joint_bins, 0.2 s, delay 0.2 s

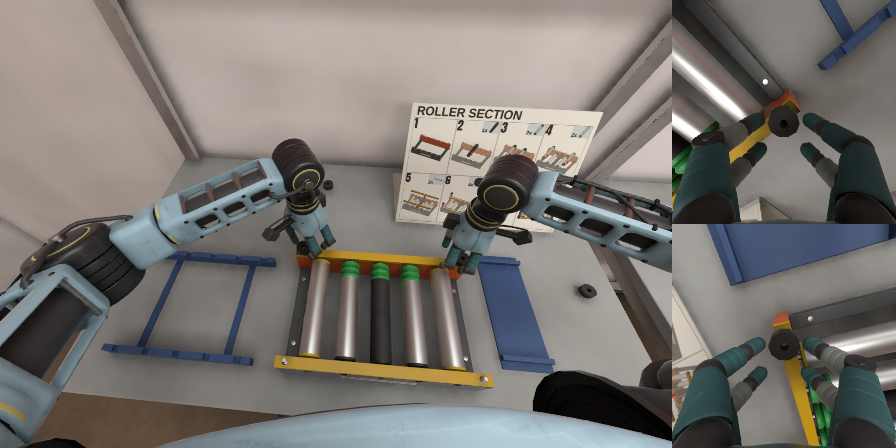R joints 49 75 -63 124 74 -84 -108, 379 -293 98, 0 1 -100, -91 42 0, 38, tips 18 -27 131, 19 27 131, -19 27 131, -19 -27 131. L joints 63 17 -74 91 -116 97 107, 448 14 98, 0 0 -100, 80 61 0, 38, tips 19 27 131, 19 -27 131, -19 -27 131, -19 27 131. Torso joints 772. Base. Camera 126 -10 612, 58 -6 -81, -11 -99 0

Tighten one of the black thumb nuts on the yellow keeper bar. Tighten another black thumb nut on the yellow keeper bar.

127 132 128 132 128 131 66 86 128 128 128 128 128 128 128 128 128 128 128 128 122 129 135 131 121 132 185 86 128 128 128 128 128 128 128 128 128 128 128 128 128 128 128 128
